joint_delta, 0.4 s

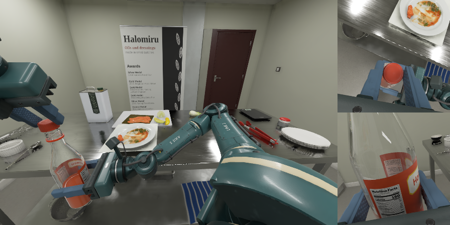R joints 95 60 -115 135 -33 -29 -66, 440 -53 152, 64 76 -9, 77 -64 1, 65. L joints 144 15 -105 96 -63 62 47, 430 -60 331, 48 -32 -81, -54 -84 1, 30. Torso joints 374. Camera 91 -69 439, 61 -69 -39, -75 -67 0

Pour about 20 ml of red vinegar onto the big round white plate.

R540547469498533509445490 L447454513369507524392470
